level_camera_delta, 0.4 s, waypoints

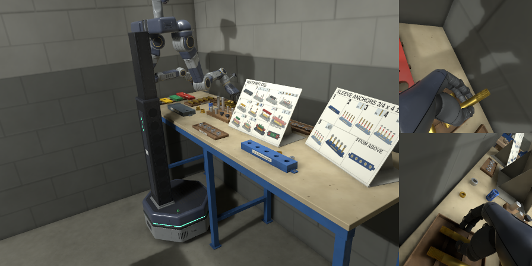R 226 553 2024, 12 99 8, 55 0 -84, 24, tips 15 27 124, 24 67 125, 6 67 125, -10 40 66, -22 39 60. L 14 453 2303, 90 42 -10, 8 -40 -91, 10, tips 15 -31 124, 23 -56 125, 6 -55 125, -10 -43 56, -22 -42 51. Base. Camera 595, -3 35 93, 100 8 0

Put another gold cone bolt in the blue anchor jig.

R501517503500500500501t500499500i500500499m500501500r500500500l500500500 L500501501500500500490t503485496i498508497m500506498r500500499l501501501 B500500500
